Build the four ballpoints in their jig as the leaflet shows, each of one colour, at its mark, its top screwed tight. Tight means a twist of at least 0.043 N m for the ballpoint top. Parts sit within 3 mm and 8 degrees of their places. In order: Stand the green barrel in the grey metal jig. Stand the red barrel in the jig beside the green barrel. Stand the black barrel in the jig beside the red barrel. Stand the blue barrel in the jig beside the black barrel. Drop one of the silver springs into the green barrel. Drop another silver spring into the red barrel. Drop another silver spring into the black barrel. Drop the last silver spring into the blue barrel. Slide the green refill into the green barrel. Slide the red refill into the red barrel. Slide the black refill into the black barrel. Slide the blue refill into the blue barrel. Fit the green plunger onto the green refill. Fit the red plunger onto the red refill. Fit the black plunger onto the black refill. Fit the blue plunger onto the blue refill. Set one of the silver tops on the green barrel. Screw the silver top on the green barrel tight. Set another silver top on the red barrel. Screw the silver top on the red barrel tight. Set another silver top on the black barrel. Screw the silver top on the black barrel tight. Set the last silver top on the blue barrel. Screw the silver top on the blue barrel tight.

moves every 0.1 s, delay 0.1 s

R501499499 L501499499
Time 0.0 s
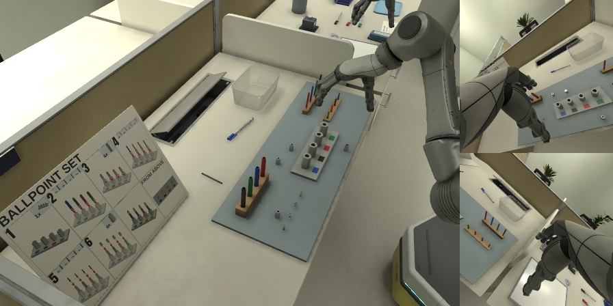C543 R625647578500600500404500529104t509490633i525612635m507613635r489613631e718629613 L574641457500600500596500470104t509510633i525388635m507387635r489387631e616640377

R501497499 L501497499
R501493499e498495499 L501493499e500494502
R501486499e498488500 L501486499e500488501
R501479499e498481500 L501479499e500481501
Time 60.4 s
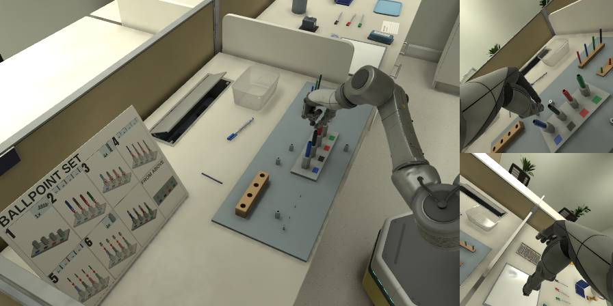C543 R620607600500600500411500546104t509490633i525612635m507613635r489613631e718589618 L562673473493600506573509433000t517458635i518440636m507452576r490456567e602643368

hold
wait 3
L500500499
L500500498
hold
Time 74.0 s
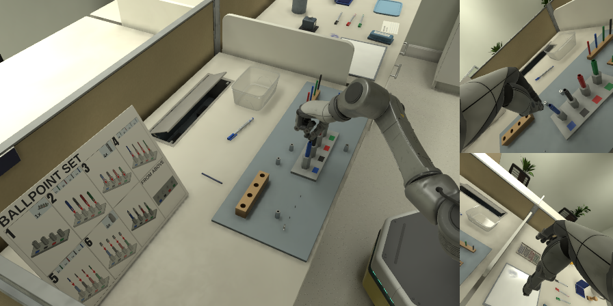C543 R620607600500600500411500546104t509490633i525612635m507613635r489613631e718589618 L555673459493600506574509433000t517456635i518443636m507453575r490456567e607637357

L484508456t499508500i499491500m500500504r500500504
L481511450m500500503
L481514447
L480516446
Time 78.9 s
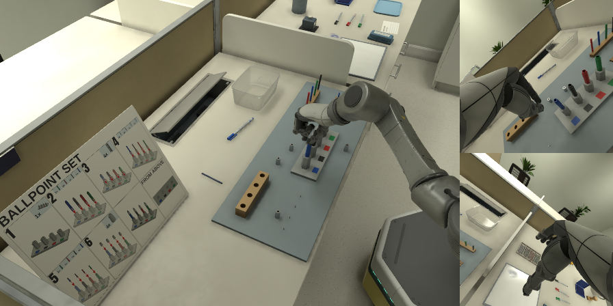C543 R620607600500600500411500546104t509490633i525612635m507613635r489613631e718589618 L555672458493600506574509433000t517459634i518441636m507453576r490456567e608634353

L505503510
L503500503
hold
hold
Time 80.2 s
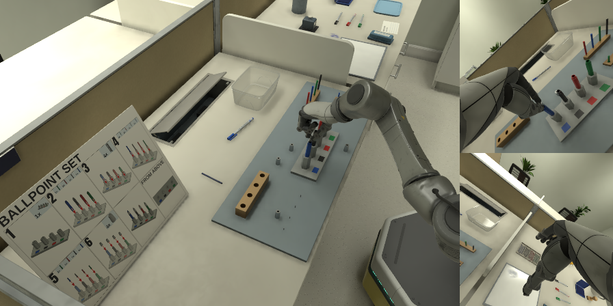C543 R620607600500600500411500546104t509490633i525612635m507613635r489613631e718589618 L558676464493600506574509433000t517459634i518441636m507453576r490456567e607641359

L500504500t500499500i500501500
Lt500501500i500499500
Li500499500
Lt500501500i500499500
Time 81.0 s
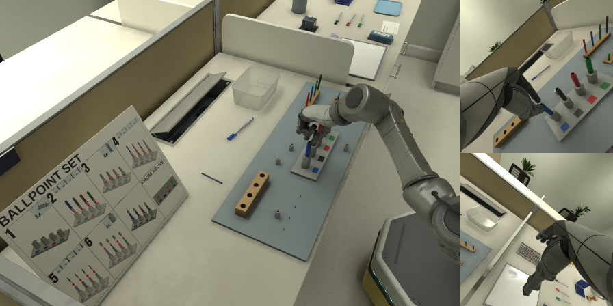C543 R620607600500600500411500546104t509490633i525612635m507613635r489613631e718589618 L558678464493600506574509433000t517461635i518438636m507453576r490456567e608642359

L501495500i500499500m500500502r500500503
L501485501t500501500i500499500m500500502r500500502
L503476509m500500502
L506473526500501500500t500501500r500500501e477494524
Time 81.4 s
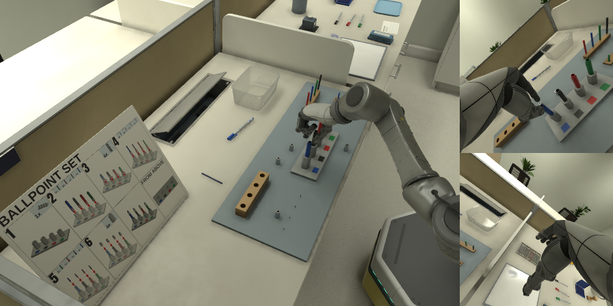C543 R620607600500600500411500546104t509490633i525612635m507613635r489613631e718589618 L558677464493600506574509433004t516464635i517435636m507453578r490456570e607641359

L510477543
L512485555499502500500
L513492561499502499500
L514497562499502499500
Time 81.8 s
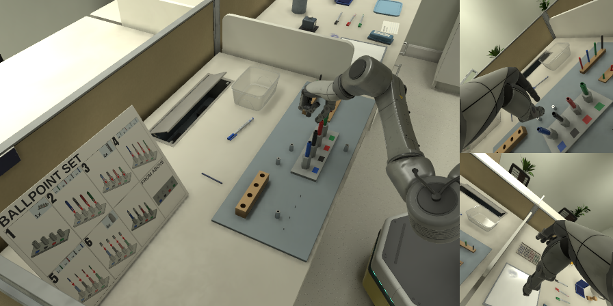C543 R620607600500600500411500546104t509490633i525612635m507613635r489613631e718589618 L561667479493600506573509432006t516465635i517434636m507453580r490456571e597642374

L515500562500502500500
L515502561500502500500
L514505561500502500500
L514507561500502500500
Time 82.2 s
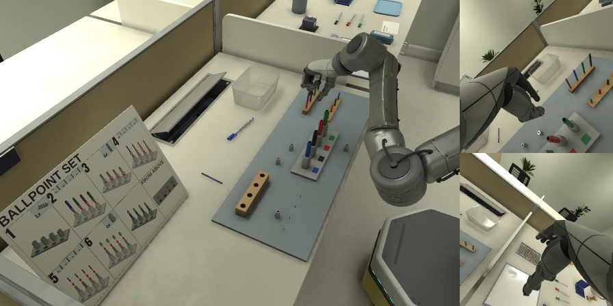C543 R620607600500600500411500546104t509490633i525612635m507613635r489613631e718589618 L567667505495600505571507430006t516465635i517434636m507453580r490456571e590647400

L514510561500502500500e500503559
L513512560501502500500e503501557
L512514557501502500500
L512516550
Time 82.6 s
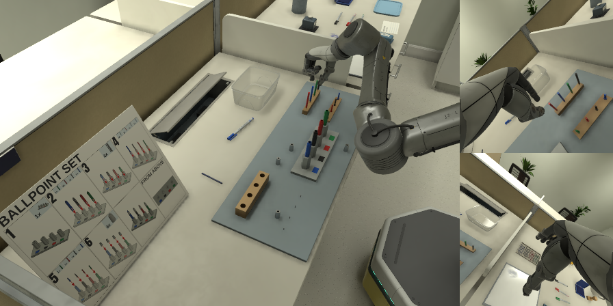C543 R620607600500600500411500546104t509490633i525612635m507613635r489613631e718589618 L571671528496600504569506428006t516465635i517434636m507453580r490456571e589648425

L510516540501501501500
L506516526501501501500
L503514513
L500508503
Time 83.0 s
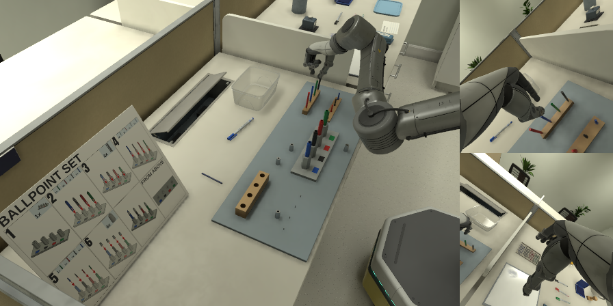C543 R620608600500600500411500546104t509490633i525612635m507613635r489613631e718589618 L576678549496600503567506426006t516465635i517434636m507453580r490456571e594650441

hold
hold
hold
L501499499
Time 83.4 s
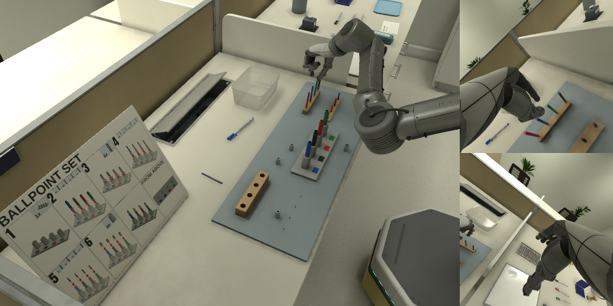C543 R620607600500600500411500546104t509490633i525612635m507613635r489613631e718589618 L576680550495600504567506426006t516465635i517434636m507453580r490456571e594651442

hold
hold
L500499498
hold
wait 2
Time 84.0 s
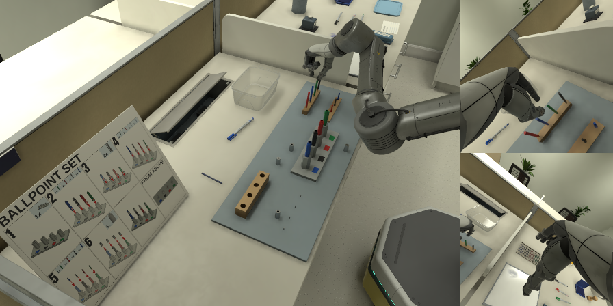C543 R620607600500600500411500546104t509490633i525612635m507613635r489613631e718589618 L576680550495600504567506426006t516465635i517434636m507453580r490456571e594651441

L506508501
L510517504
L508520503
L503515501t500497500i500503500
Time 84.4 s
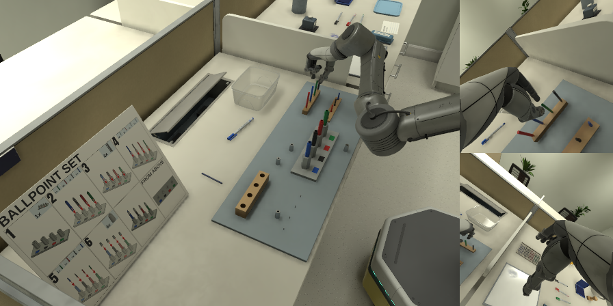C543 R620607600500600500411500546104t509490633i525612635m507613635r489613631e718589618 L578685551495600504567506426006t516465635i517434636m507453580r490456571e596653442

L501509499t501494500i501507500
hold
Lt501495500i501507500
hold
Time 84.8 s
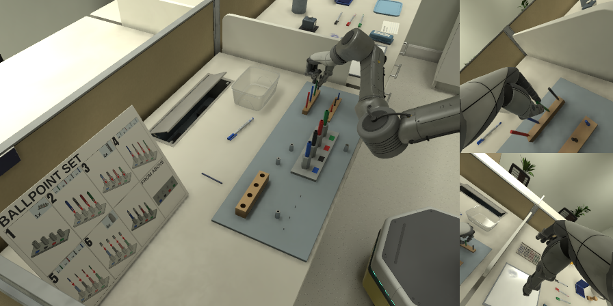C543 R620607600500600500411500546104t509490633i525612635m507613635r489613631e718589618 L579688551495600504567506426000t517460635i518439636m507453580r490456571e598655442

Lt500498499i500503499
Lm500500499r500500499
L500497499t500496498i500504498
L500489499t501494498i501506498m500500497r500500497e495493502
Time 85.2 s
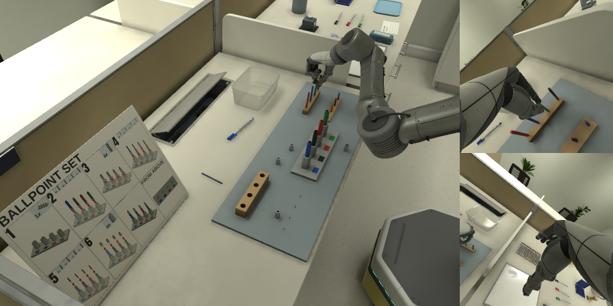C543 R620607600500600500411500546104t509490633i525612635m507613635r489613631e718589618 L579688551495600504567506426000t517461635i517441636m507453579r490456571e598655442

L501479498t501494498m500500496r500500497e493489503
L501465497t500493498i501506498r500500497e490484504
L500454493t500494498m500500497r500500497e488481503
L499448478t500494499m500500497e484480491
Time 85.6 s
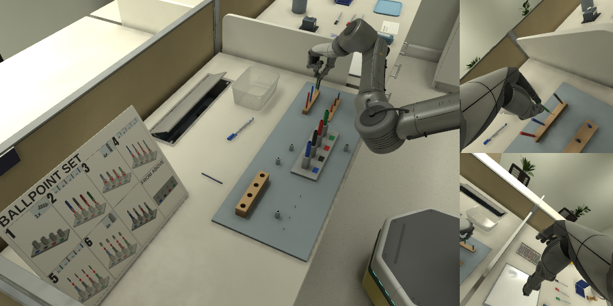C543 R620607600500600500411500546104t509490633i525612635m507613635r489613631e718589618 L579678551495600505567507426000t517460634i518441636m507453575r490456567e595651443

L498450461t500494499m500500497r500499498e482483476
L497459446500500499500t500494498e484489462
L496470437e487493452
L495480432
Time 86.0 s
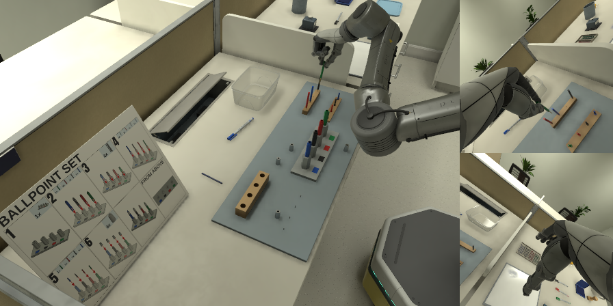C543 R620607600500600500411500546104t509490633i525612635m507613635r489613631e718589618 L578660534495600506567507427000t517460634i518441636m507453572r490455565e589645433

L495487432
L496494437
L497500444
L498505458
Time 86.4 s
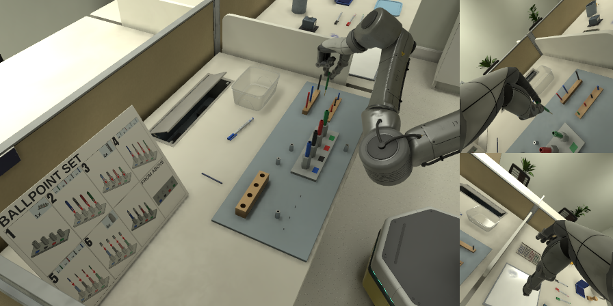C543 R620607600500600500411500546104t509490633i525612635m507613635r489613631e718589618 L576655509495600506567508426000t517460634i518441636m507453572r490455565e587645410

L499508472
L499506486
hold
hold
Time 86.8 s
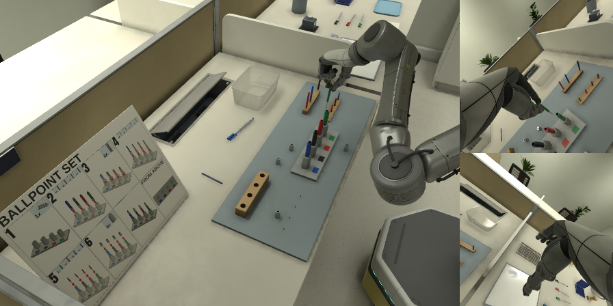C543 R620607600500600500411500546104t509490633i525612635m507613635r489613631e718589618 L575657499496600505567507426000t517460634i518441636m507453572r490455565e590646397

hold
L505502501500500499500
L508505503501500498500
L507507503
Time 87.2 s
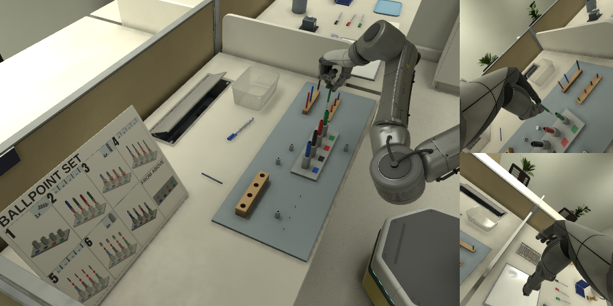C543 R620607600500600500411500546104t509490633i525612635m507613635r489613631e718589618 L576658499497600505568506426000t517460634i518441636m507453572r490455565e590646397

L503509501
L501511499
L501512498
L501513499
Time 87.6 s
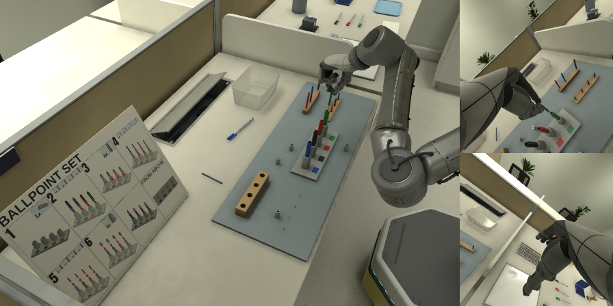C543 R620607600500600500411500546104t509490633i525612635m507613635r489613631e718589618 L577662500498600505568506427000t517460634i518441636m507453572r490455565e592649397

L501512499
L500509499t500494499r500499499
L499507499t500494499
Lt500494498
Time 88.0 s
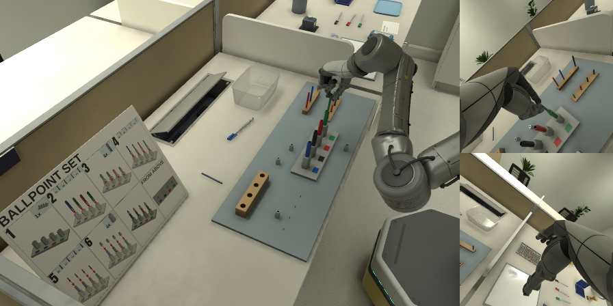C543 R620607600500600500411500546104t509490633i525612635m507613635r489613631e718589618 L577667500498600505567506426000t517460634i518441636m507453572r490455564e594651396

Lt500494498
L500499499t500494498
Lt500494498
Lt500494498
Lt500494498
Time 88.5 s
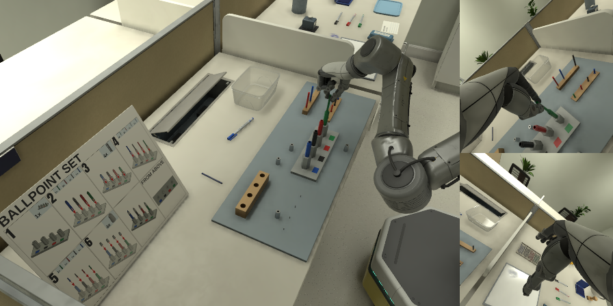C543 R620607600500600500411500546104t509490633i525612635m507613635r489613631e718589618 L577668500498600506568506426000t517460634i518441636m507453572r490454564e594652396

L501504499t500494499
L502514499t500494499
L502521499t500497499i501503499
L501522499t500500499i500501500
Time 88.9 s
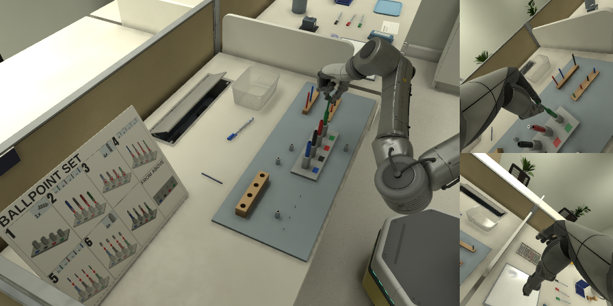C543 R620607600500600500411500546104t509490633i525612635m507613635r489613631e718589618 L577670500498600505568506427000t517460635i518441636m507453572r490454564e595653395

L501516498i500499500
L501507499t500501500
L501501499501499500500t500501500i500499500
Lt500501500i500499500
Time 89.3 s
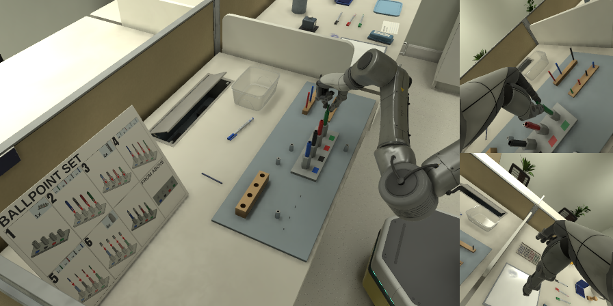C543 R620607600500600500411500546104t509490633i525612635m507613635r489613631e718589618 L577677500498600506568506426000t517461634i518440636m507453572r490454564e598656394

L501494500500499501500t499504500i499495500
L500485501t499505500i499493500m500501503r500501504
L496481512t499503500i499495500m500502504r500501505e487488516
L490485529m500502504r500501505
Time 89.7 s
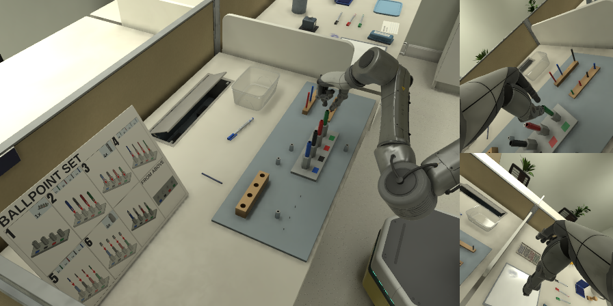C543 R620607600500600500411500546104t509490633i525612635m507613635r489613631e718589618 L577675501497600506568506427004t516465634i517436636m507453573r490455565e597656395

L485493544499501500500m500500502r500501504
L482501551m500500502
L483507550500501501500m500500502
L485513543m499500502
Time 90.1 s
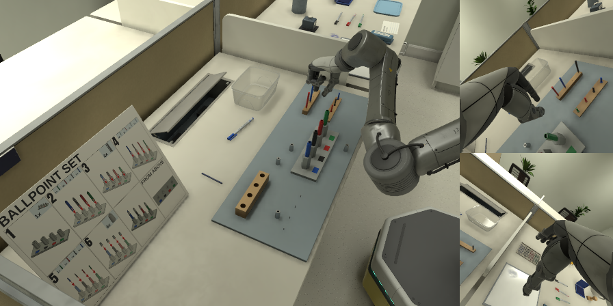C543 R620607600500600500411500546104t509490633i525612635m507613635r489613631e718589618 L572671514497600505568505427006t516466634i517434636m507454577r490456570e592652411

L490517531501500502500m499499502
L494519517
L498515506m500499501
Lm500499501
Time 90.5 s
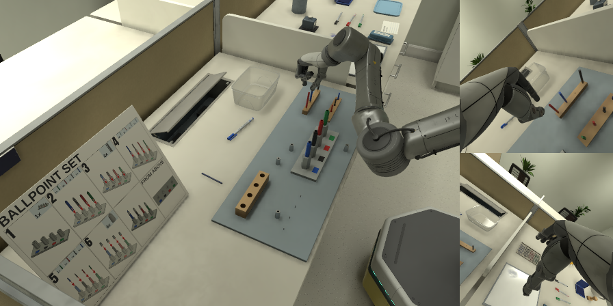C543 R620608600500600500411500546104t509490633i525612635m507613635r489613631e718589618 L567677530496600504568505427006t516466634i517433636m507454579r490456571e592653424

L500501499
hold
hold
hold
L504508502
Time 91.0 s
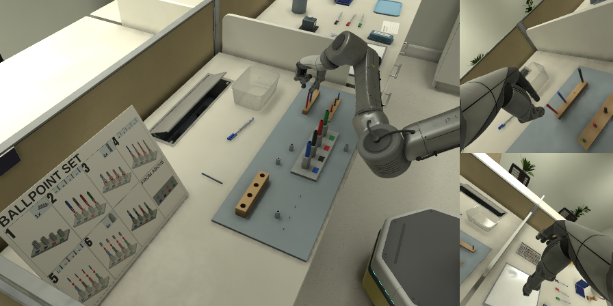C543 R620607600500600500411500546104t509490633i525612635m507613635r489613631e718589618 L566680531496600505568507427007t516466634i517433636m507453580r490456571e593654424

L508517504
L507520503
L504515501t500498500i500503500
L501508499t501495500i501507500
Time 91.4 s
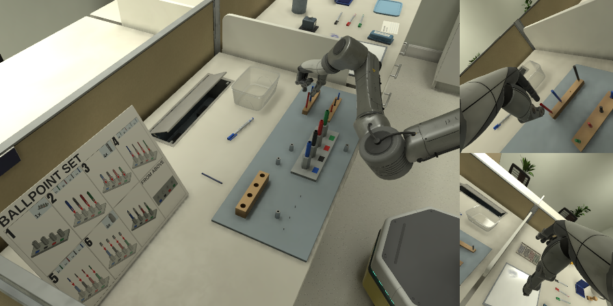C543 R620607600500600500411500546104t509490633i525612635m507613635r489613631e718589618 L568686533496600505568506427007t516466634i517433636m507453580r490456571e595657425

hold
Lt501496500i501507499
Lt501496500i501506499
Lt500499500i500502500
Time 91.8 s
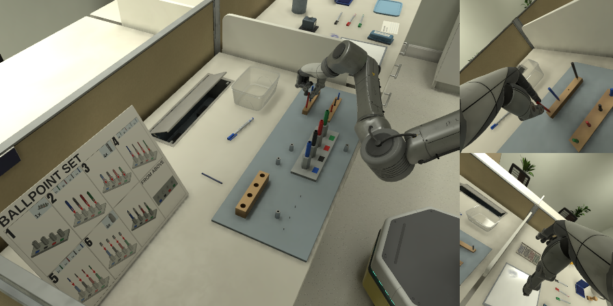C543 R620607600500600500411500546104t509490633i525612635m507613635r489613631e718589618 L568688533496600505568507427000t517461634i518440636m507453580r490456571e596658425

Li500501499m500500499
L500498499t500498499i500503499m500500498r500500499
L500491499t501495498i501505498m500500497r500500497
L501482499i501506498m500500496e492490503
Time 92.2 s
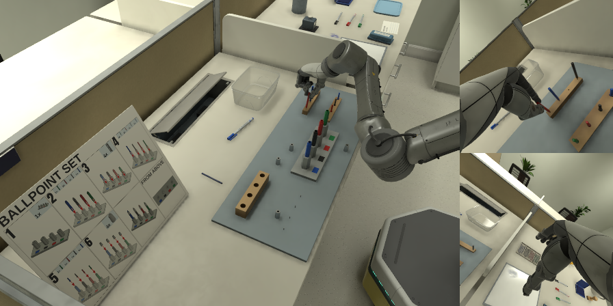C543 R620607600500600500411500546104t509490633i525612635m507613635r489613631e718589618 L568688533496600505568507427000t517461635i517441636m507453579r490456571e596658425

L501469498t500494498i501506498r500500497
L501461494m500500497r500500497
L501458479m500500497r500500497
L500461463t500494499m500500497r500499498
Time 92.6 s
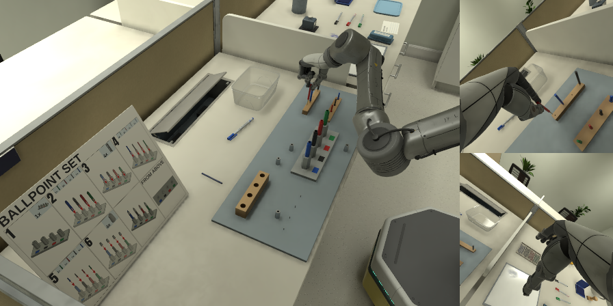C543 R620607600500600500411500546104t509490633i525612635m507613635r489613631e718589618 L568677532495600505568507427000t517461634i518442635m507453575r490456567e592653425

L500468450t500494499r499499498
L501474445499500499500
L501480443
L501483443e501487449
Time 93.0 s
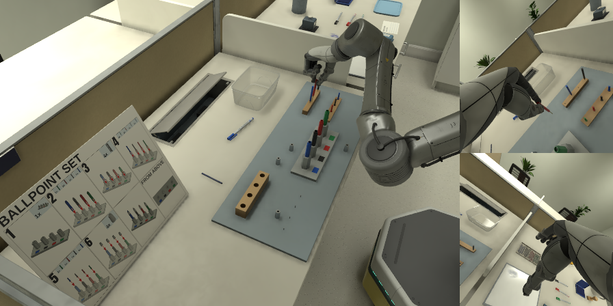C543 R620607600500600500411500546104t509490633i525612635m507613635r489613631e718589618 L569664514495600505568507427000t517461634i518442636m507453572r489455564e589649410

L500487447
L500490453
L501495463
L501498474
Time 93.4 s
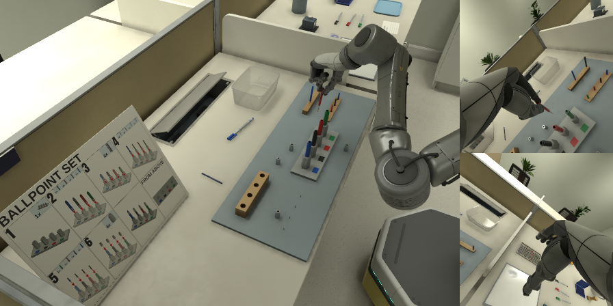C543 R620607600500600500411500546104t509490633i525612635m507613635r489613631e718589618 L569658493495600505568507427000t517460634i518442636m507453572r489455564e591644390

L500500486
hold
hold
hold
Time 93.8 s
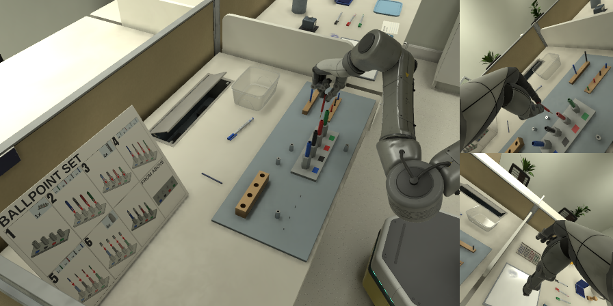C543 R620607600500600500411500546104t509490633i525612635m507613635r489613631e718589618 L569658487496600505568506427000t517460634i518442636m507453572r489455564e593643383

L505501502
L508504504500500499500
L507507503
L503509501
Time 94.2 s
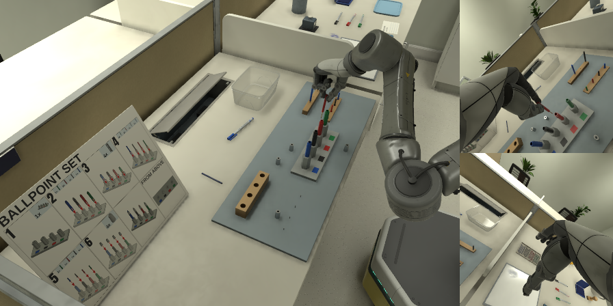C543 R620607600500600500411500546104t509490633i525612635m507613635r489613631e718589618 L570658488496600504568506427000t517460634i518442636m507453572r489455564e593644385

L501511499
L501512499
L501512499
L501512499
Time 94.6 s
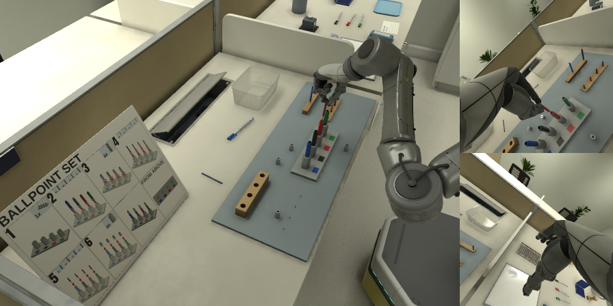C543 R620607600500600500411500546104t509490633i525612635m507613635r489613631e718589618 L571663488497600504568505427000t517460634i518442636m507453572r489455564e595646384

L500510499
L499507500
L499503500
hold
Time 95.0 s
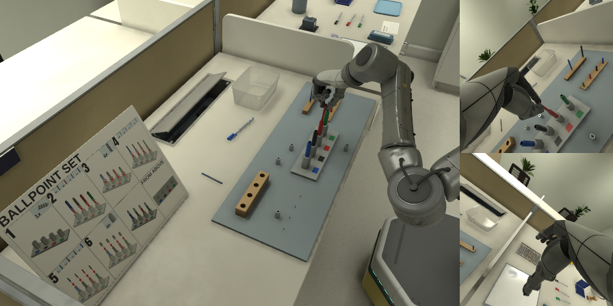C543 R620607600500600500411500546104t509490633i525612635m507613635r489613631e718589618 L571667488497600504568505427000t517460634i518442636m507453572r489455564e596649384

hold
hold
L501509499
L501519499t500495499i500504499
